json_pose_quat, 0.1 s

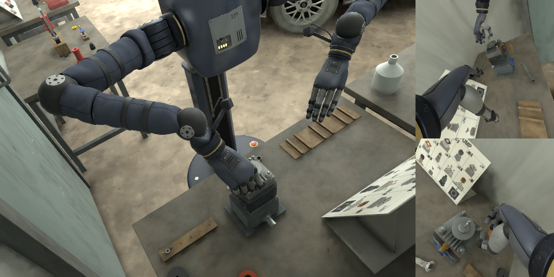R 519 -239 230, -4 11 -99, 95 31 -1, 9, tips 17 30 106, 18 65 107, 6 43 74, -10 40 66, -21 39 59. L 440 75 248, 4 -19 -98, -47 87 -18, 96, tips 15 14 122, 21 -109 123, 4 -109 124, -13 -109 121, -28 -107 100. Base. Camera 896 -456 894, -63 25 -74, 52 84 -16
{"right": {"position": [0.519, -0.239, 0.230], "rotation": [0.050, -0.586, -0.808, -0.031], "gripper": 0.009, "thumb": [0.017, 0.030, 0.106], "index": [0.018, 0.065, 0.107], "middle": [0.006, 0.043, 0.074], "ring": [-0.010, 0.040, 0.066], "little": [-0.021, 0.039, 0.059]}, "left": {"position": [0.440, 0.075, 0.248], "rotation": [0.005, 0.241, -0.966, 0.095], "gripper": 0.096, "thumb": [0.015, 0.014, 0.122], "index": [0.021, -0.109, 0.123], "middle": [0.004, -0.109, 0.124], "ring": [-0.013, -0.109, 0.121], "little": [-0.028, -0.107, 0.100]}, "base": [0.000, 0.000, 0.000]}

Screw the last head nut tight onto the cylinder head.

{"right": {"position": [0.522, -0.238, 0.217], "rotation": [0.060, -0.567, -0.820, -0.041], "thumb": [0.017, 0.030, 0.107]}, "left": {"thumb": [0.015, 0.015, 0.122], "index": [0.021, -0.108, 0.123], "ring": [-0.013, -0.110, 0.121], "little": [-0.028, -0.107, 0.099]}}
